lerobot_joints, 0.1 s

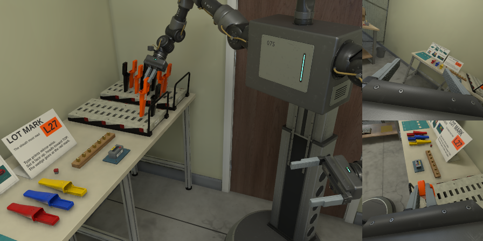R joints 3 121 -80 109 37 17 -104, 324 -648 281, 71 18 -68, 41 -89 19, 14. L joints -13 37 29 133 -45 -4 -111, 469 337 335, 84 -53 -7, -51 -84 16, 110. Torso joints 837. Base. Camera 1073 658 871, -51 -71 -49, -80 60 -4
{"right_j1.pos": 3.5, "right_j2.pos": 120.6, "right_j3.pos": -80.4, "right_j4.pos": 108.8, "right_j5.pos": 36.7, "right_j6.pos": 17.1, "right_j7.pos": -103.7, "right_grip.pos": 13, "left_j1.pos": -13.3, "left_j2.pos": 37.3, "left_j3.pos": 28.9, "left_j4.pos": 132.9, "left_j5.pos": -45.3, "left_j6.pos": -4.4, "left_j7.pos": -111.0, "left_grip.pos": 100, "t1.pos": 837.3, "forward.pos": 0.0, "left.pos": 0.0, "turn_left.pos": 0.0}

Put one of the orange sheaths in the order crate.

{"right_j1.pos": 1.3, "right_j2.pos": 120.2, "right_j3.pos": -79.8, "right_j4.pos": 109.0, "right_j5.pos": 36.9, "right_j6.pos": 19.6, "right_j7.pos": -107.0, "right_grip.pos": 0, "left_j1.pos": -13.1, "left_j2.pos": 37.4, "left_j3.pos": 28.8, "left_j4.pos": 133.0, "left_j5.pos": -45.3, "left_j6.pos": -4.6, "left_j7.pos": -110.8, "left_grip.pos": 100, "t1.pos": 836.5, "forward.pos": 0.0, "left.pos": 0.0, "turn_left.pos": 0.0}
